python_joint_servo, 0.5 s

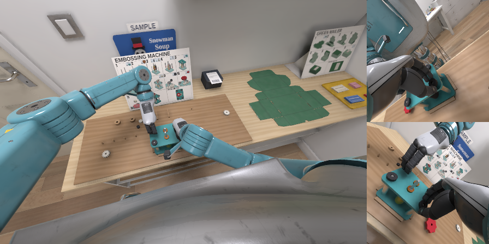R joints 16 16 -54 132 -13 -100 48, 345 -60 138, 6 0 -100, 100 7 6, 22, tips 16 27 125, 24 64 125, 7 64 125. L joints 75 6 -87 56 107 -103 -123, 411 52 139, -5 -1 -100, 100 7 -5, 23, tips 15 -27 125, 24 -65 125, 6 -64 125. Torso joints 381. Base. Camera 112 -17 623, 52 -13 -85, -24 -97 0
right.servo_j([0.276, 0.287, -0.940, 2.310, -0.220, -1.748, 0.844])
right.gripper.move(0.022)
right.move_thumb(0.016, 0.027, 0.125)
right.move_index(0.024, 0.064, 0.125)
right.move_middle(0.007, 0.064, 0.125)
left.servo_j([1.314, 0.102, -1.520, 0.983, 1.860, -1.796, -2.155])
left.gripper.move(0.023)
left.move_thumb(0.015, -0.027, 0.125)
left.move_index(0.024, -0.065, 0.125)
left.move_middle(0.006, -0.064, 0.125)
torso.move(0.381)
base.move(0.000, 0.000, 0.000)

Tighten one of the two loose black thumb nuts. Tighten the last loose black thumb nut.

right.servo_j([0.581, 0.669, -0.920, 2.193, 0.895, -1.167, -0.080])
right.gripper.move(0.032)
right.move_thumb(0.015, 0.023, 0.124)
right.move_index(0.024, 0.070, 0.125)
right.move_middle(0.007, 0.070, 0.125)
left.servo_j([1.185, 0.551, -1.399, 1.566, 1.792, -1.110, -1.098])
left.gripper.move(0.032)
left.move_thumb(0.015, -0.023, 0.125)
left.move_index(0.024, -0.070, 0.125)
left.move_middle(0.006, -0.071, 0.125)
